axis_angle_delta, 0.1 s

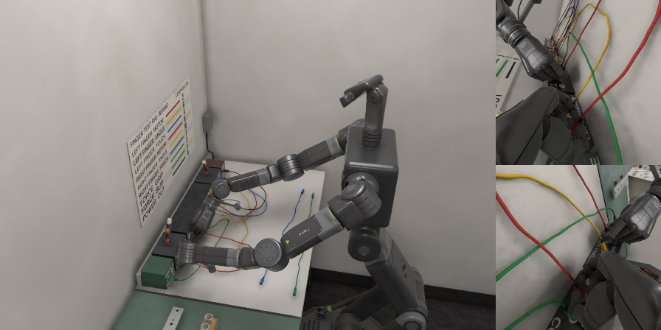R 643 17 32, 55 -13 -83, -3 98 -17, 2, tips 19 34 106, 19 58 108, 6 45 62, -10 44 56, -23 42 51. L 642 192 32, 52 -9 -85, 7 100 -6, 3, tips 19 -34 106, 19 -58 108, 6 -46 63, -10 -43 55, -22 -42 50. Base. Camera 80 1436 1296, 20 -83 -53, -97 -22 -1

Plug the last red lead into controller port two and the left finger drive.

right position: 0.4 -0.1 0.0; rotation: -0.25 -0.79 0.56 0.9; gripper: 0.0; thumb: 0.1 2.0 -1.3; index: 0.4 -2.0 -1.4; middle: 0.0 0.1 -0.1; ring: 0.0 0.0 0.0; little: 0.1 0.0 -0.1
left position: 0.3 0.0 0.2; rotation: 0.07 -0.98 0.20 1.2; gripper: 0.0; thumb: 0.1 -2.0 -1.3; index: 0.4 1.8 -1.3; middle: 0.0 0.0 0.0; ring: 0.0 0.0 0.0; little: 0.0 0.0 0.0
base: 0.0 0.0 0.0
